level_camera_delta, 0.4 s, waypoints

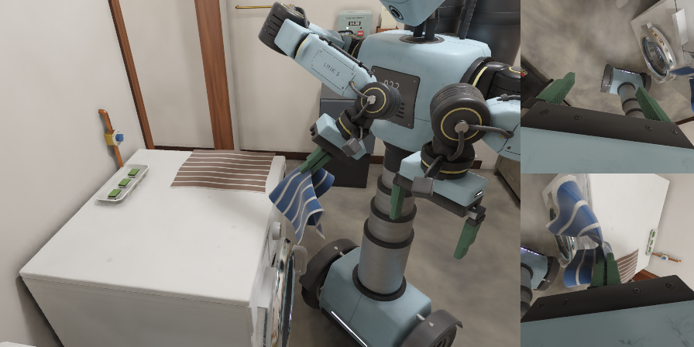R 83 413 656, -64 76 10, -77 -63 -7, 2. L 259 407 440, 0 100 0, -57 0 82, 110. Camera 1448, -3 54 84, 100 5 0

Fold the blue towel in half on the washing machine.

R500500500500500500498 L499500500
